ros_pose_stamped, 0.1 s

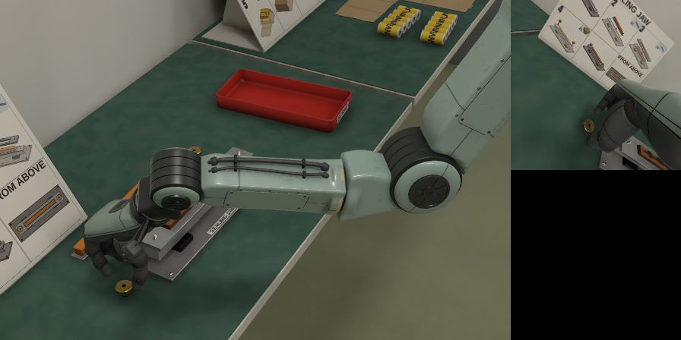R 515 491 895, 0 0 -100, 96 29 0, 27, tips 19 24 149, 20 88 150, 8 52 89, -13 48 80. Camera -263 871 1737, 60 -52 -61, -68 -74 -4
pose: {position: {x: 0.5148, y: 0.4906, z: 0.8951}, orientation: {x: 0.596, y: 0.803, z: 0.001, w: 0.001}}
gripper: {position: 0.0269}
thumb: {thumb_x: 0.0193, thumb_y: 0.0242, thumb_z: 0.1489}
index: {index_x: 0.0198, index_y: 0.0882, index_z: 0.1502}
middle: {middle_x: 0.0083, middle_y: 0.0520, middle_z: 0.0889}
ring: {ring_x: -0.0133, ring_y: 0.0484, ring_z: 0.0796}

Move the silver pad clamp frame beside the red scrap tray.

pose: {position: {x: 0.5148, y: 0.4882, z: 0.9238}, orientation: {x: 0.596, y: 0.803, z: 0.001, w: 0.001}}
gripper: {position: 0.0272}
thumb: {thumb_x: 0.0195, thumb_y: 0.0238, thumb_z: 0.1488}
index: {index_x: 0.0199, index_y: 0.0888, index_z: 0.1502}
middle: {middle_x: 0.0074, middle_y: 0.0522, middle_z: 0.0887}
ring: {ring_x: -0.0133, ring_y: 0.0481, ring_z: 0.0791}
